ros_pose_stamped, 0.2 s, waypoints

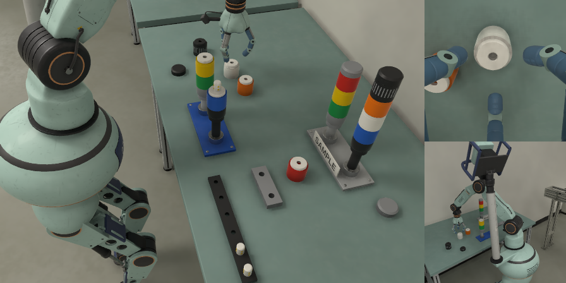R 463 238 89, 0 0 -100, 70 71 0, 63, tips 0 -40 147, 34 20 146, -34 20 146. Base. Camera 133 -787 804, 17 66 -73, 97 -24 1
pose: {position: {x: 0.4632, y: 0.2375, z: 0.0886}, orientation: {x: -0.380, y: -0.925, z: 0.001, w: 0.001}}
gripper: {position: 0.0628}
thumb: {thumb_x: 0.0000, thumb_y: -0.0396, thumb_z: 0.1467}
index: {index_x: 0.0344, index_y: 0.0196, index_z: 0.1463}
middle: {middle_x: -0.0338, middle_y: 0.0195, middle_z: 0.1461}
base: {forward: 0.0000, left: 0.0000, turn_left: 0.000}

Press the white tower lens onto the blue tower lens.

pose: {position: {x: 0.4632, y: 0.2371, z: 0.0849}, orientation: {x: -0.380, y: -0.925, z: -0.002, w: 0.000}}
gripper: {position: 0.0630}
index: {index_x: 0.0341, index_y: 0.0200, index_z: 0.1464}
middle: {middle_x: -0.0341, middle_y: 0.0197, middle_z: 0.1461}
base: {forward: 0.0000, left: -0.0001, turn_left: 0.000}
